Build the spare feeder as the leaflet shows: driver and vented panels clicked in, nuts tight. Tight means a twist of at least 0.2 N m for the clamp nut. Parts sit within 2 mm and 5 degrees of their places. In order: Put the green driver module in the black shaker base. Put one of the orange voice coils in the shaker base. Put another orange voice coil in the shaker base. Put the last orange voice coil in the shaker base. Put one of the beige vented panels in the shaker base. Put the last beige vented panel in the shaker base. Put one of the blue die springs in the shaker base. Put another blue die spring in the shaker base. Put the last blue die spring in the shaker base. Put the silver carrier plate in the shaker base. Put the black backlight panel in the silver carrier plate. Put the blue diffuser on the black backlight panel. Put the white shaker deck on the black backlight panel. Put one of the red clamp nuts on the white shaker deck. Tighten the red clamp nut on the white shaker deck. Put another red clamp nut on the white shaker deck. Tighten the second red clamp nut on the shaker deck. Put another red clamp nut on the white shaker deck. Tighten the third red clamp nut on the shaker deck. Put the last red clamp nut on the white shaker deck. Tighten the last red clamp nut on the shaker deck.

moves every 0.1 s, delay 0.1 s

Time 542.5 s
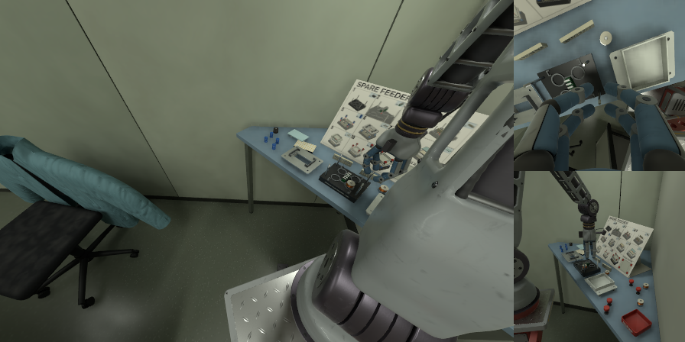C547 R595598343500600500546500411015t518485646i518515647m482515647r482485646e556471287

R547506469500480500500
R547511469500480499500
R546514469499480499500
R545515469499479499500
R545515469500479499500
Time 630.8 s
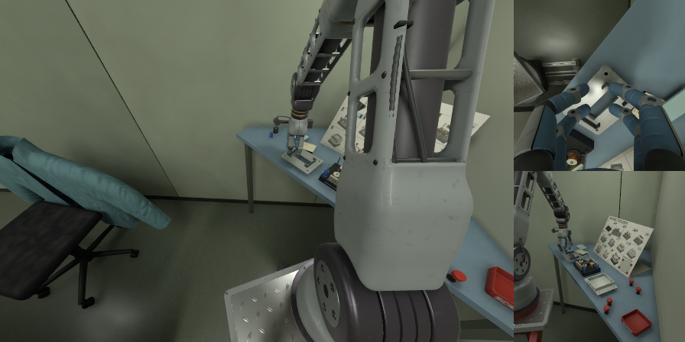C547 R533614393501600499506501600027t518478647i518521646m482522647r482478647e536487325

R471503549501493500500
R473503549501493501500
R473503550501494501500
R474503552501494500500
R477506546501495500500
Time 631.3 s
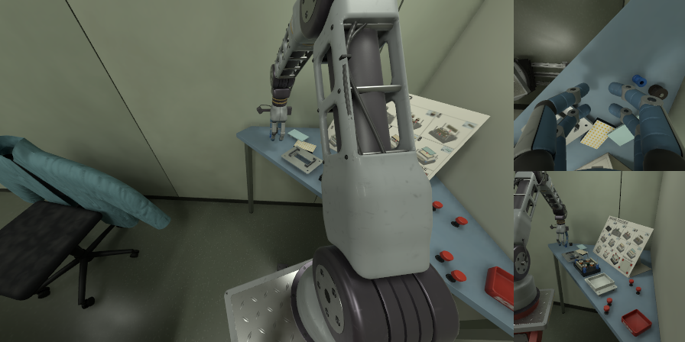C547 R517615419500600499494501600027t518478647i518521646m482522647r482478647e528502340

R484511534501497500500
R491511520501498501500
R496506509
hold
hold
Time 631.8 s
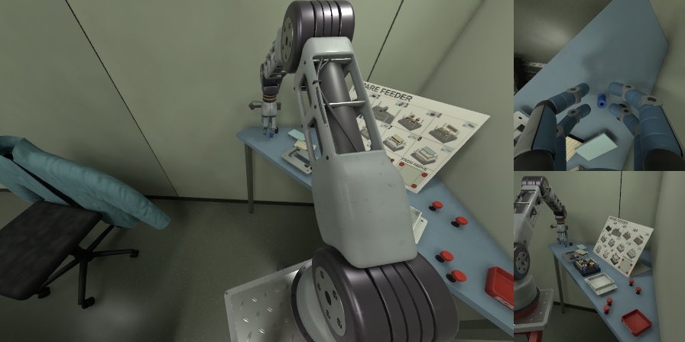C547 R509619434500600500488500599027t518478647i518521646m482522647r482478647e524516350

hold
R501502500500495500500
R502505501500490500500
R501510501500492500500
R500514501500496500500
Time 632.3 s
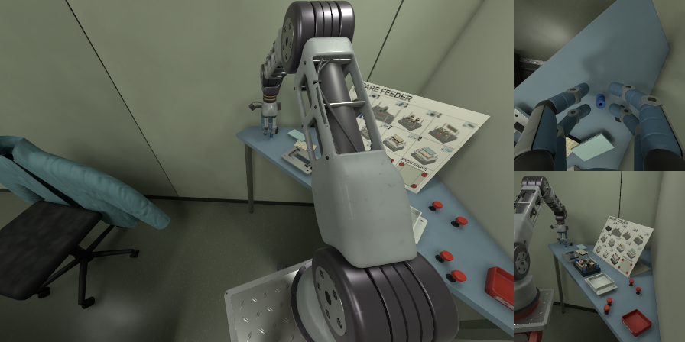C547 R510620435500600500482500598027t518478647i518521646m482522647r482478647e524516351

R500515501
R501512501
R501506500
hold
hold
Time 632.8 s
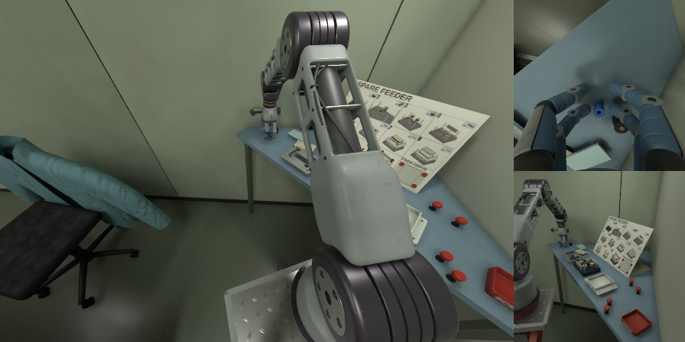C547 R510626435500600500478500598027t518478647i518521646m482522647r482478647e524520353

hold
Rt500504500i500497500m500496500r500504500
Rt500505500i500495500m500494500r500505500
Rt500505500r500505500
Rt500505500i500495500m500494500r500505500
Rt500505500i500495500m500494500r500505500
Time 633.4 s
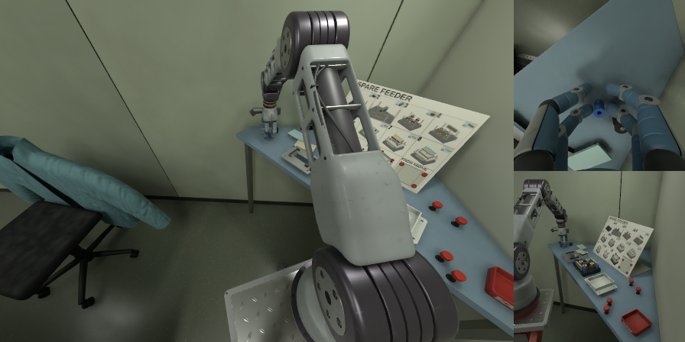C547 R510626435500600500478500598018t518483647i518517646m482517647r482483647e524519352

Rt500505500i500495500m500494500r500505500
Rt500505500i500495500m500499499r500500499
Rt500505500i500495500m500500499r500500499
Rt500505500i500495500
Rt500505500i500495500
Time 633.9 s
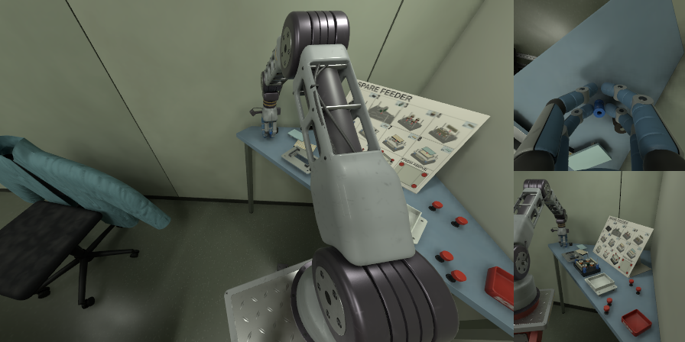C547 R510626435500600500478500598003t518491647i518510647m482515647r482484647e524519352

Ri500495500
Rt500502498i500496498m500494498r500505498
Rt500505496i500492495m500489496r500510496
Rt500508495i500488493m500486494r500514495
hold
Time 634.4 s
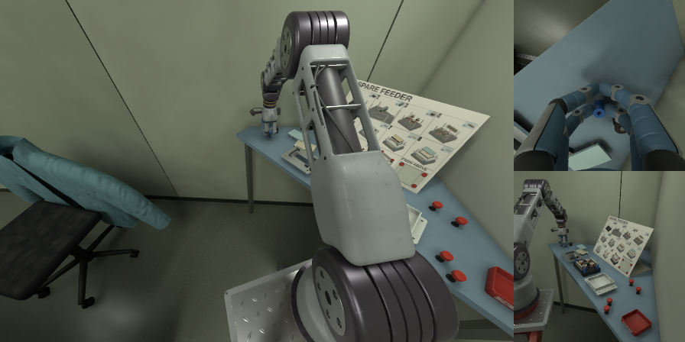C547 R510626435500600500478500598000t518494646i518506646m482514646r482485646e524519352

Ri500489495m500487495
hold
R500498500
R500494500
R501487500
R501480500
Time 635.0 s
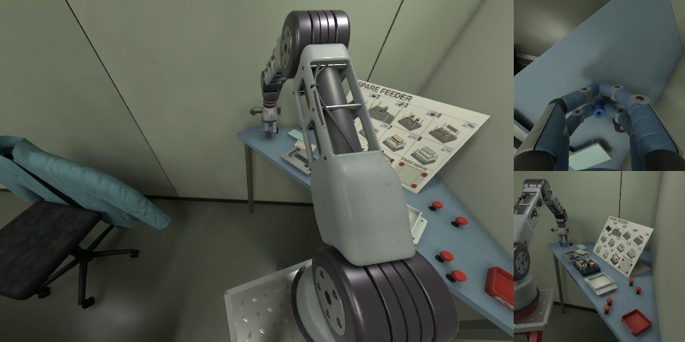C547 R510625435500600500478500598000t518495646i518506645m482513646r482485646e524519352

R501481500
hold
R500498500
hold
hold
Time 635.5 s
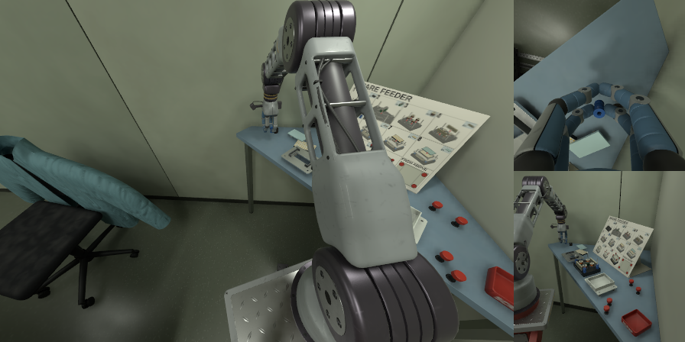C547 R510619435500600500478500598000t518495646i518506645m482513646r482485646e525516350

hold
R507494493500502500500
R516487486500505500500
R527484477500508500500
R534488470500510500500
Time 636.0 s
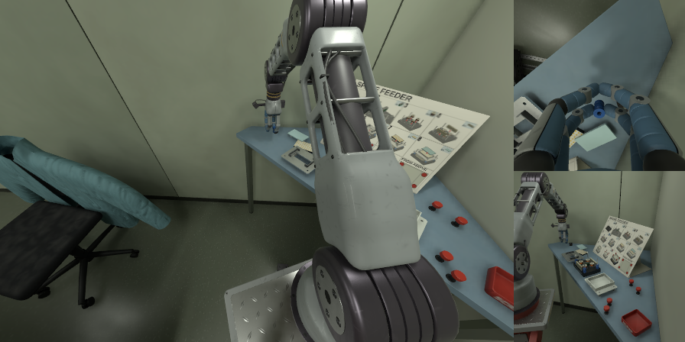C547 R515615431500600500483500598000t518495646i518506645m482513646r482485646e526512348

R539488466500511500500
R540489467499513500500
R538489468499514500500
R536490469500514499500
R537490467499514499500
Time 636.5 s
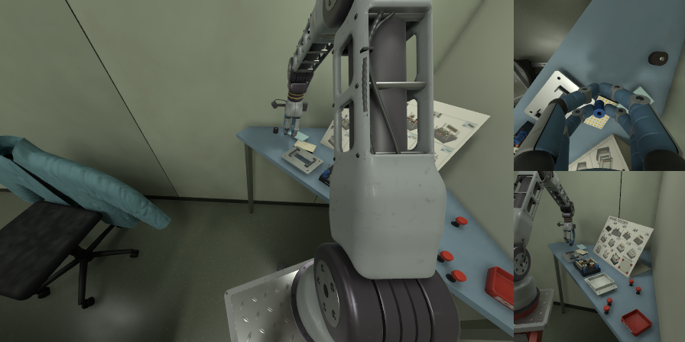C547 R535609414499600500505500600000t518495646i518506645m482513646r482485646e537497336

R539491465499514500500
R540490464499514500500
R540490464500514500500
R540490465500513500500
R540489465499513500500
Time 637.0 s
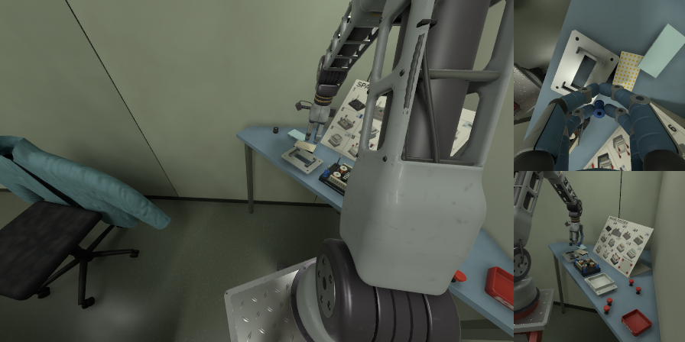C547 R556604396499600500530500595000t518495646i518506645m482513646r482485646e546486323

R539489466499512499500
R536491468499510499500
R528499475499507500500
R519506482499505500500
R509505491
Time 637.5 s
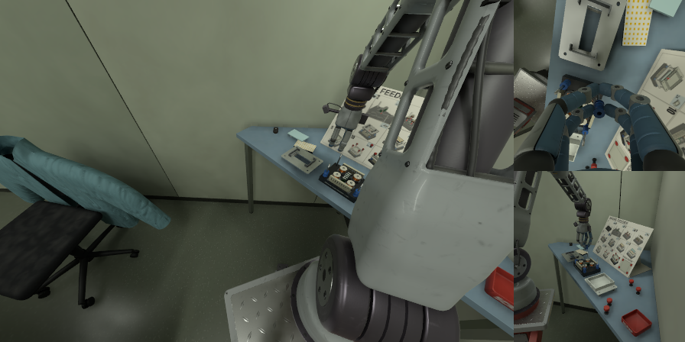C547 R574601381499600499547501588000t518495646i518506645m482513646r482485646e554480311

R503501497
hold
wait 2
R500502501501500500500
R499504501
R500505501
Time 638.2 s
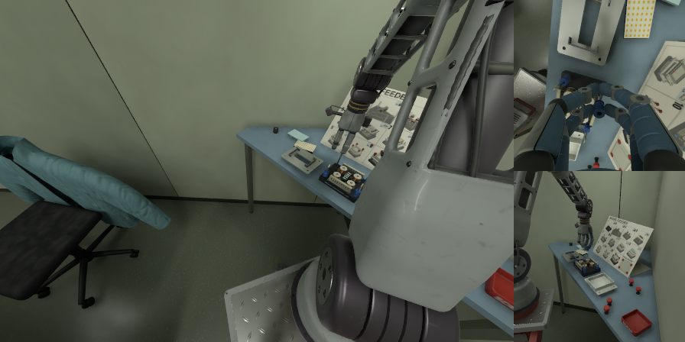C547 R576602380500600500548500588000t518495646i518506645m482513646r482485646e555479310

R500506502
R500510502
R500515501
R500518501
R500518501
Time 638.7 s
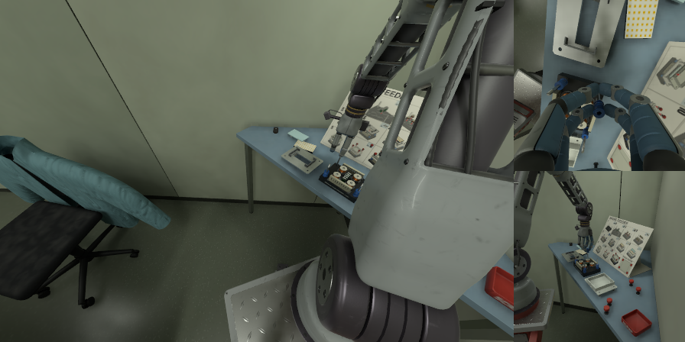C547 R576607380500600500548500588000t518495646i518506645m482513646r482485646e555481313

R500518500
R500519500
R499519501
R499518501
R499512501
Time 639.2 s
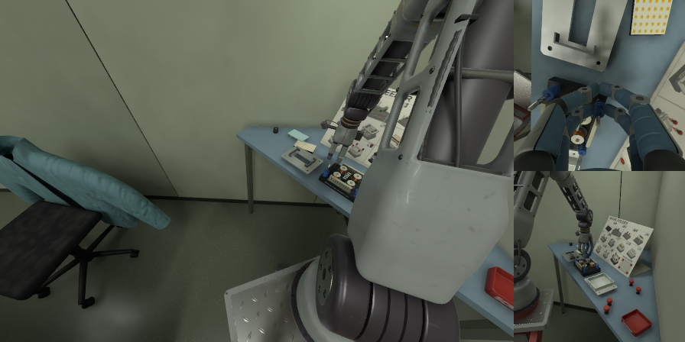C547 R576617380500600500548500588000t518495646i518506645m482512646r482485646e557485319

R499507501
hold
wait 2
R500501501t500506497i500492496m500490496r500511496
Rt500497500i500501499m500497499r500505498
Rt500488501i500511501m500506500r500497500
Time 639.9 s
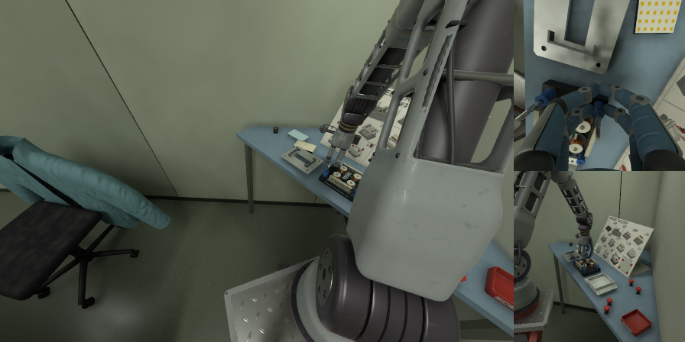C547 R575620381500600500548500588000t518495646i518506645m482512646r482485646e558486321

Rt500485501i500514501m500509501r500495500
R500500500m500509501r500495501
Ri500507501m500505501
hold
hold
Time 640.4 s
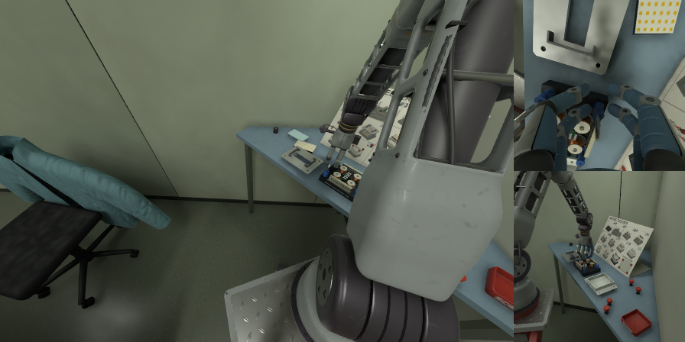C547 R575620381500600500548500588025t518479647i518520647m482521647r482479647e558486321

hold
R500499500
R500492500m500499500
R500479500
R500468500
R500463499
R500470499
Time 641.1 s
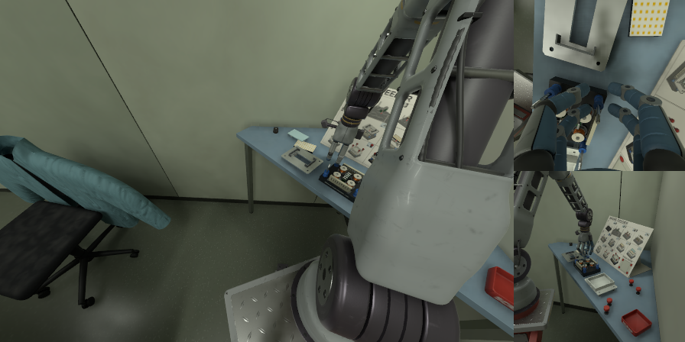C547 R575612381500600500548500588026t518479647i518521647m482521647r482479647e556483316

R500485499
hold
hold
hold
hold
R491497503500503500500t500499500i500502500m500502500r500499500
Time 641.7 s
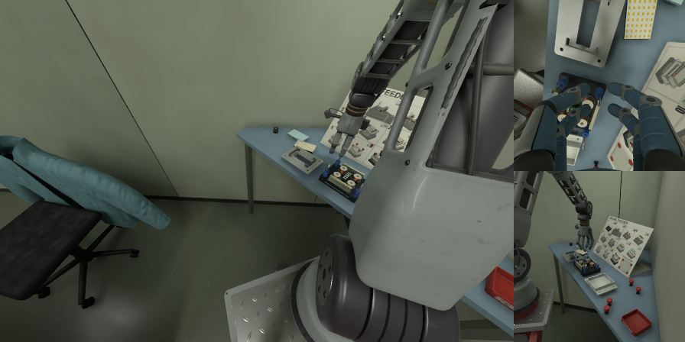C547 R575605380500600500548500588026t518479647i518521647m482521647r482479647e555480312

R480495506500506500500t500495500i500505500m500505500r500495500
R467498509500509499500t500492500i500508500m500509500r500492500
R460503510500511500500t500490500i500510500m500511500r500490500
R463508509500512500500t500489500i500511500m500511500r500489500
R471511507500511500500t500489500i500512500m500511500r500488500
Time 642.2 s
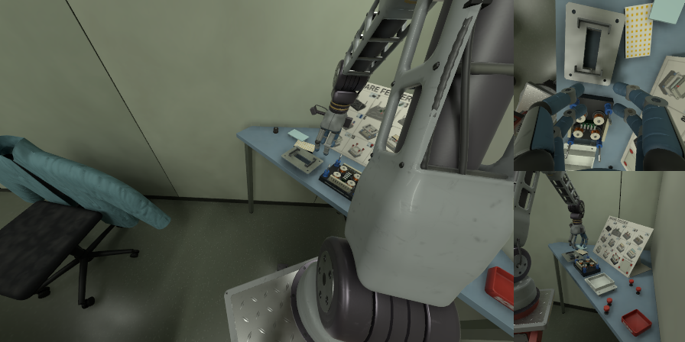C547 R561604384500600500560500580045t518469647i518530647m482530647r482470647e550480313

R477517505500509500500t500489500i500512500m500511500r500488500
R482523504500508501500t500489500i500512500m500512500r500488500
R488527502500507501500t500489500i500512499m500512499r500488499
R493527501500506500500t500489500i500512499m500512499r500488499
R497517500t500489500i500512500m500512500r500488500
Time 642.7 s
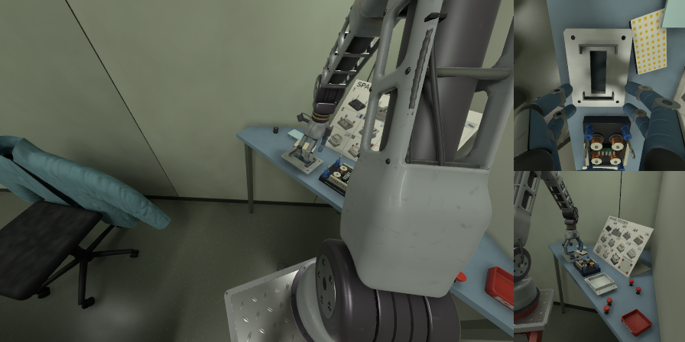C547 R551615386500600499572500570080t518452647i518547647m482547647r482452647e545484320

R500507500t500489500i500512500m500512500r500489500
Rt500488500i500511500m500511500r500489500
R500500500t500491500i500511500m500511500r500489500
Rt500492500i500509500m500509500r500491500
Rt500495500
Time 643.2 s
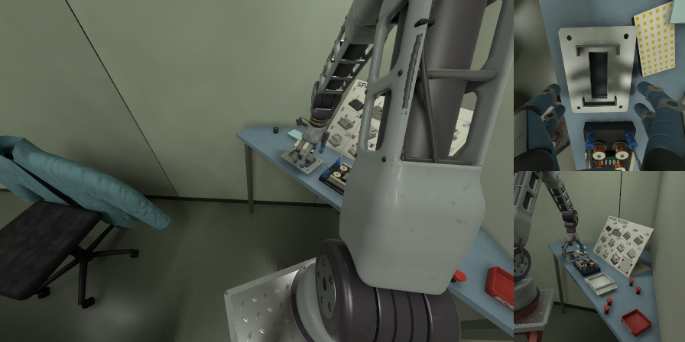C547 R551619386500600500573500568116t518434647i518566647m482566647r482434647e545486323

R500506501
R499516501
R498521501
R498517501
R499511501
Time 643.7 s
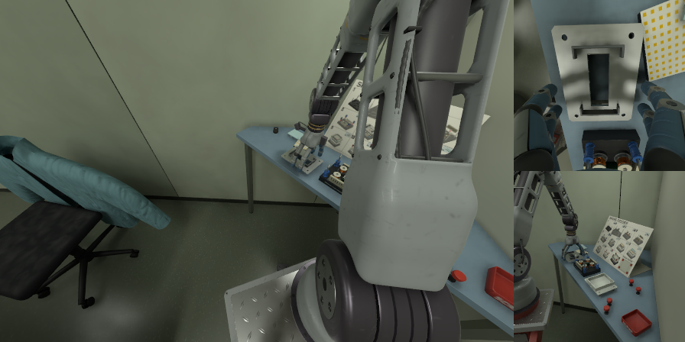C547 R550625386500600499573500568123t518430647i518569647m482569647r482431647e545488326

hold
R500501500
hold
Rt500501500
Rt500504500i500496500m500496500r500503500
Rt500505500i500495500m500495500r500504500
Rt500504500r500504500
Rt500503500i500496500m500496500r500504500
Ri500495500m500495500r500504500
Rt500502500i500501500m500501500r500504500
Rt500504501i500491502m500491502r500509502
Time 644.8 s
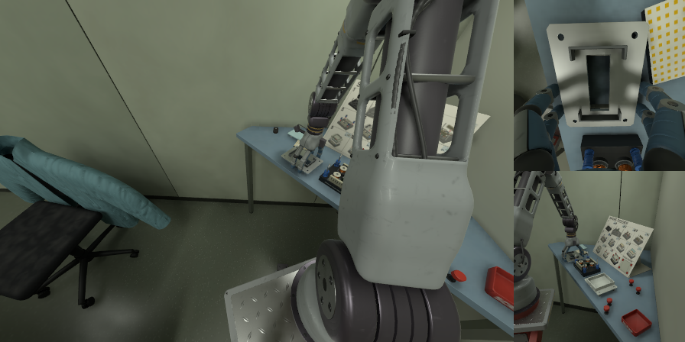C547 R550627386500600500573500568112t518436647i518565646m482565646r482437647e545490328

Rt500515503i500475503m500475503r500524503
Rt500525502i500459500m500459500r500538501
Rt500526501i500458499m500458499r500541499
hold
R500497500
R500493500
R501485500
R501478501
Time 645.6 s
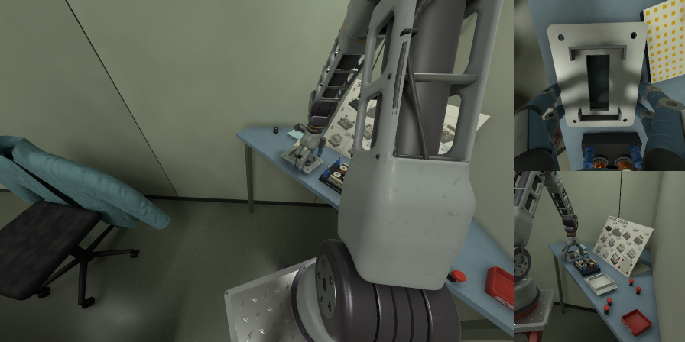C547 R550625386500600499573500568108t518438647i518562647m482562647r482438647e545489327

R501480500
R500490500
hold
hold
R500497500
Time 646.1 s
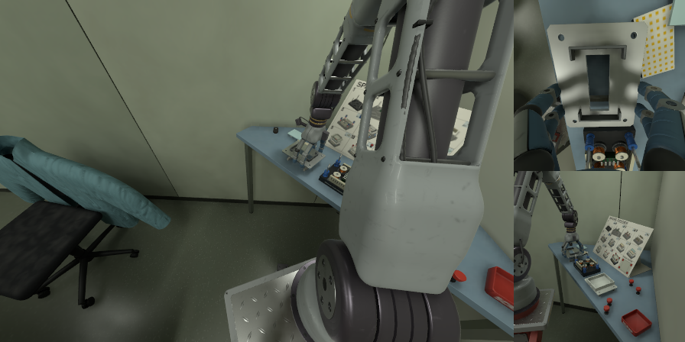C547 R551619386500600500573500568108t518438647i518562647m482562647r482438647e545486323

R501486499
R503474497
R507469492
R512471487501500501500
R519476482
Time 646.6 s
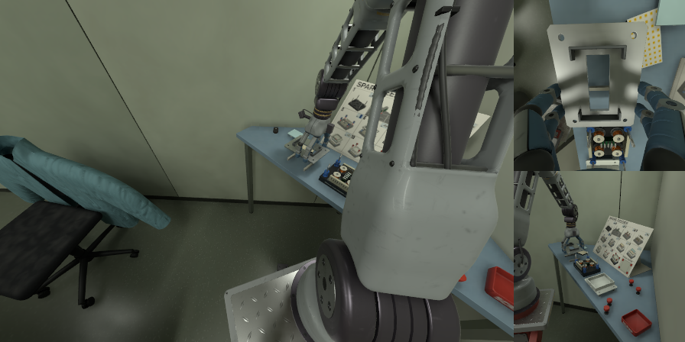C547 R553609384500600500573500568108t518438647i518562647m482562647r482438647e545482317

R524481478
R528489474
R532494471
R536499467
R539501463
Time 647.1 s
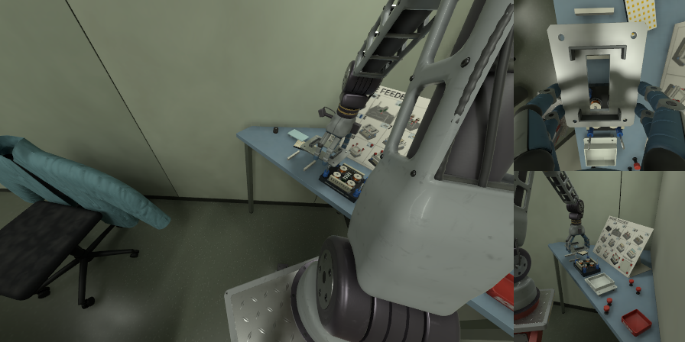C547 R567602371499600501573500568108t518438647i518562647m482562647r482438647e550476304

R540502462
R539502464
R531506472
R521509481
R510508490500500500500
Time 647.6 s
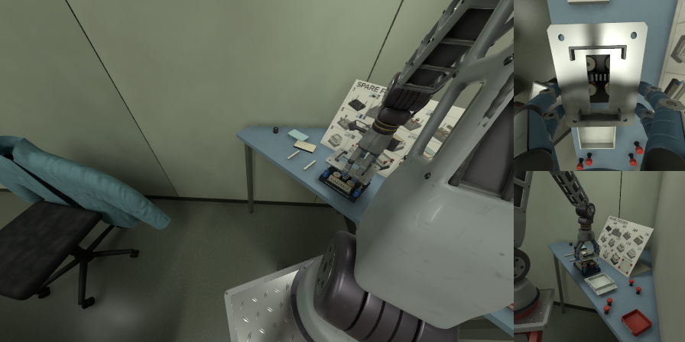C547 R586605354499600501573500568108t518438647i518562647m482562647r482438647e556473296

hold
hold
hold
R499499503
R497499505
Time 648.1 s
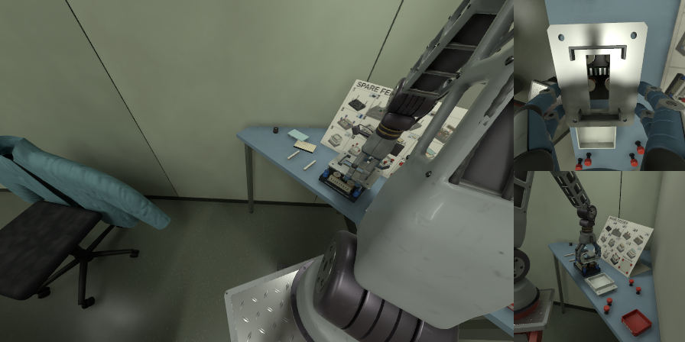C547 R588606353499600501573500568108t518438647i518562647m482562647r482438647e558474296

R496500506
R496501506
R498503504
R499504501
R500505500
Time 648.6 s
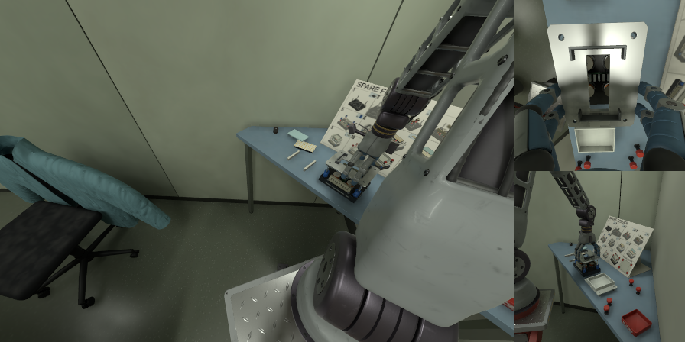C547 R586607355499600501573500568108t518438647i518562647m482562647r482438647e558474298

R501505500
R501505500
R500505500
Ri500461499m500461499r500542499
hold
R500504500
R500499499
R501494499
R501494499
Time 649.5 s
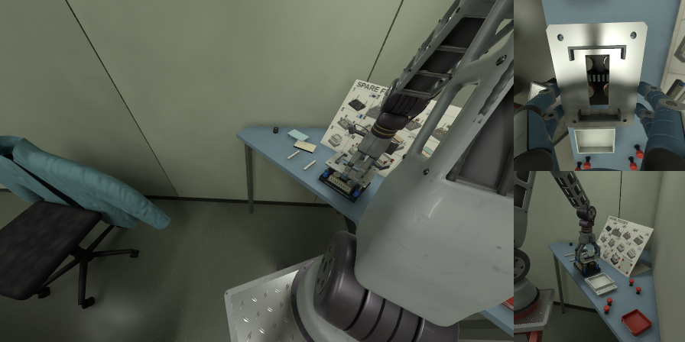C547 R586607355499600501573500568108t518438647i518561647m482561647r482438647e558475298

hold
hold
R500500500
R499501500
R499504500
R500505500
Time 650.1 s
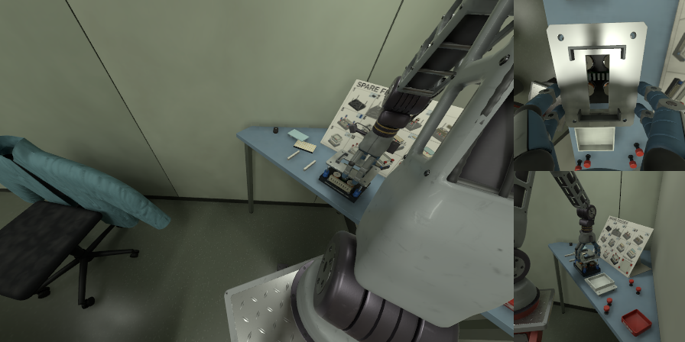C547 R586606355499600501573500568108t518438647i518561647m482561647r482438647e558474297

R500505500
R499504500
R499503500
hold
hold
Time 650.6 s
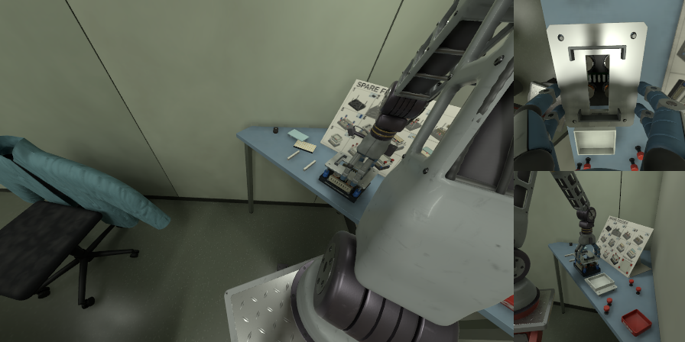C547 R586609355499600501573500568108t518438647i518561647m482561647r482438647e559475299

hold
R500509501
R500518502
R500520502
R499515502
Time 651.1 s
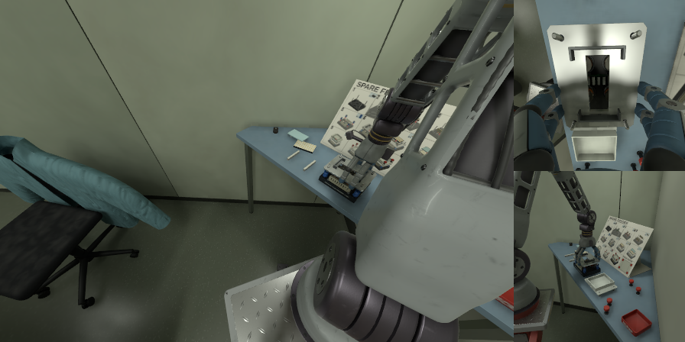C547 R586614355499600501573500568108t518438647i518561647m482561647r482438647e560476302

R499508501
hold
R499500501
hold
Rt500519502i500471501m500470501r500532502
Rt500507501i500490502m500490502r500511502
Rt500499500i500501500m500501500r500499500
hold
Rt500499500
Ri500500501m500500501r500500501
Rt500498500i500502500m500502500r500498500
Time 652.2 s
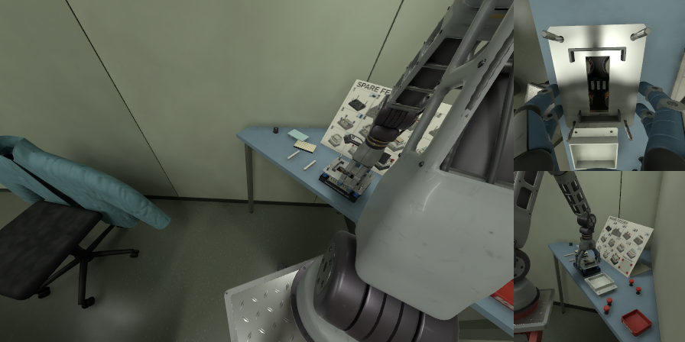C547 R586617356499600501573500568113t518435647i518564647m482564647r482435647e561478305

Rt500493500i500507500m500507500r500493500
hold
Rt501497500r500497500
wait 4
R500498500
R500493500
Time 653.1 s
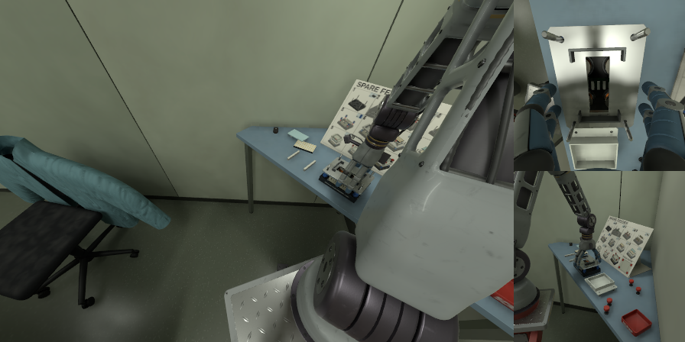C547 R586617356499600501573500568126t519429647i518571647m482571647r482429647e561478305

R500487500
R500483501
R501482501
R501488501
R500496500
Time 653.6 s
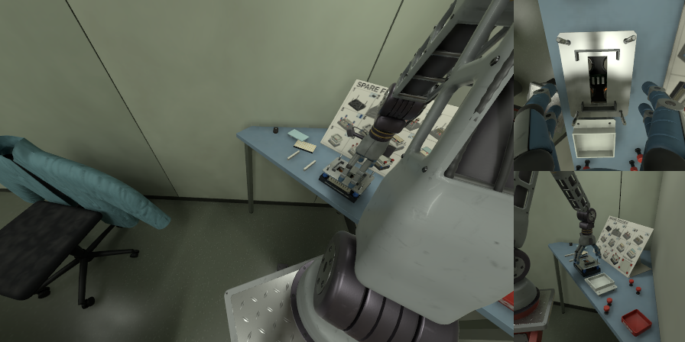C547 R586609356499600501573500568126t519429647i518571647m482571647r482429647e559476300

hold
hold
R499490503500499500500t500502500i500499500m500499500r500501500
R497481508500498500500t500505500i500495500m500495500r500505500
R493480517500497500500t500508500i500492500m500492500r500508500
R489487527500497500500t500510500i500490500m500490500r500510500
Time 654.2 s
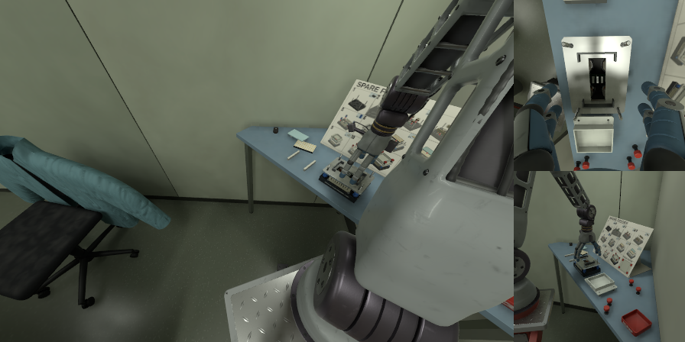C547 R586605357499600501572500569122t519431647i518569647m482569647r482431647e557474298

R486496537500496500500t500509500i500490500m500490500r500510500
R483504544500494500500t500506499i500490499m500490499r500510499
R480511548500493500500t500505500i500489500m500489500r500511500
R479514548500493500500t500505500i500489500m500489500r500511500
R480516547500493500500t500507500i500489500m500489500r500511500
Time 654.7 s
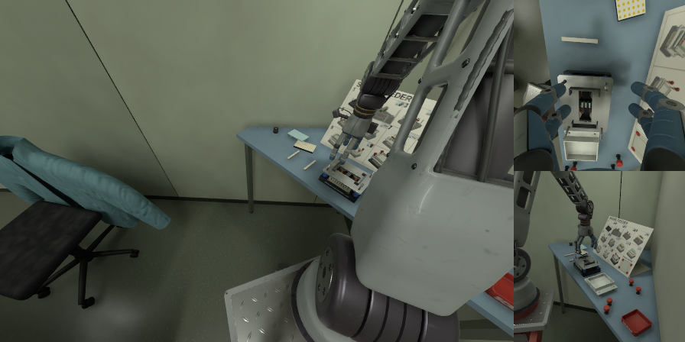C547 R577604377499600501566500576093t519444647i518553647m482553647r482447647e555479309

R482515546500493500500t500508500i500490500m500490500r500510500
R481515546501493500500t500508500i500496500m500495500r500505500
R480516545501493500500t500508500i500497500m500497500r500503500
R480520543500494500500t500498500i500496500m500496500r500504500
R482523539500495500500t500506500i500483498m500483498r500516498
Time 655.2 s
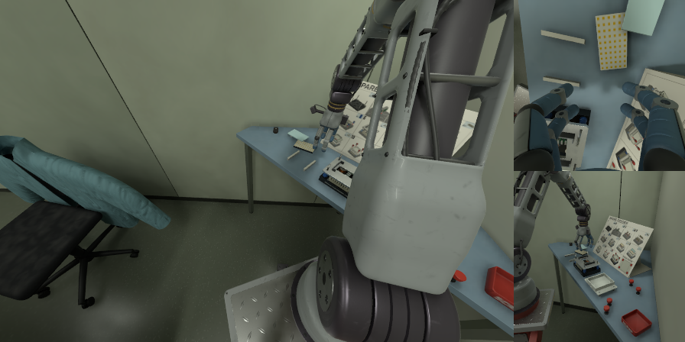C547 R566612401500600500555500583070t519456647i518542647m482541647r482459647e553491328

R487524528501496500500t500502500i500499500m500499500r500501500
R492521517501497500500t500504500m500504500r500496500
R496513508t500503500i500507501m500507501r500493501
Rt500501500i500504500m500504500r500496500
R500500500
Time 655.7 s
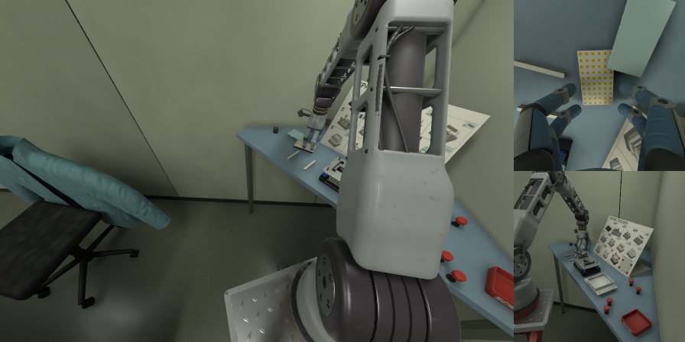C547 R560623414500600499550501587063t519460647i518538647m482538647r482462647e550502340

hold
R500501499
R500507498
R499513497
R499514498
R500510498
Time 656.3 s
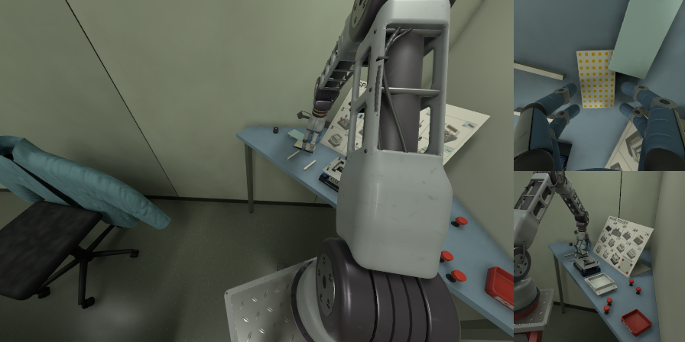C547 R560625413500600500550500587064t519460647i518540647m482540647r482460647e550503341

R500506499
hold
hold
Rt500504500i500496500m500496500r500503500
Rt500505500i500495500m500495500r500505500
Rt500505500
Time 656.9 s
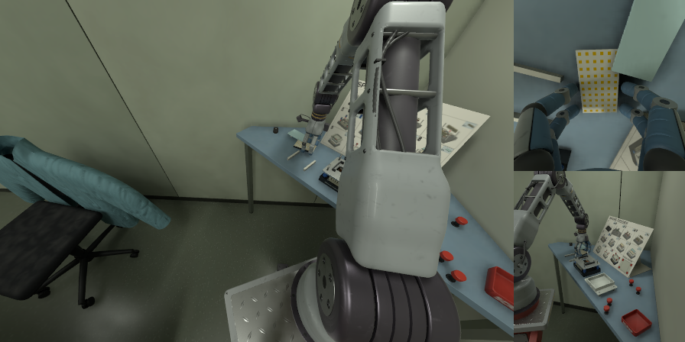C547 R560628413500600500550500587061t519462647i518539647m482539646r482461646e550504342

Rt500505500i500495500m500495500r500505500
Rt500505500i500495500m500495500r500505500
Rt500501500i500495500m500495500r500505500
Ri500499500m500501500r500505500
Rt500504499i500496500m500496500
Rt500509498i500491498m500490498r500509498
Rt500511498i500487498m500486498r500512498
hold
R502501499t500509498m500487498
R504501497
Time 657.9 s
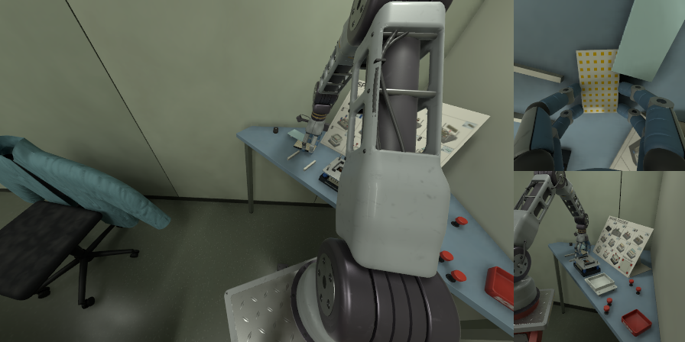C547 R560628413500600500550500587051t519467647i518535646m482535646r482467646e550504342

R509501494
R514501491
R516501490
R515501490
R511500492
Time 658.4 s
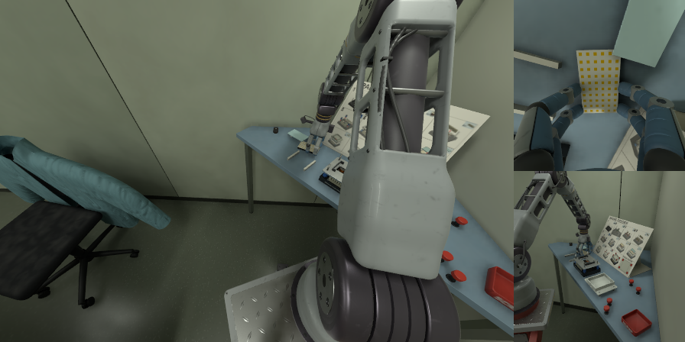C547 R565628410500600500550500587051t519467647i518535646m482534646r482467646e553502340

R506500496
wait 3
Rt500505499i500494499m500494499r500506499
Rt500501500i500500501m500499500r500501500
Rt500499500i500501500m500501500r500499500
hold
Rt500499500i500501500m500501500r500499500
Rt500499500i500501500m500501500r500499500
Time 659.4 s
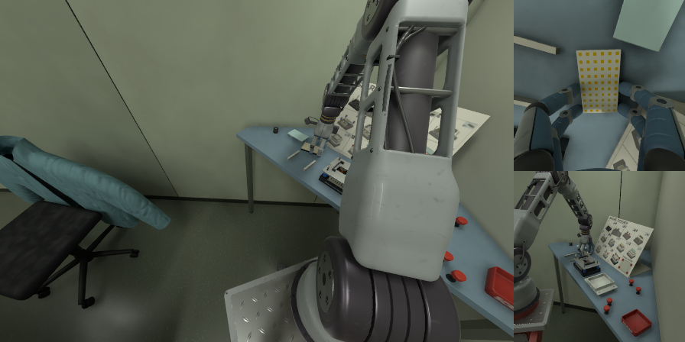C547 R568628408500600500550500587055t519465647i518536647m482536647r482465647e555501339

Rt500495500i500505500m500505500r500495500
Ri500506500
Ri500507500
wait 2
R500499500i500501500
R498499501i500498500
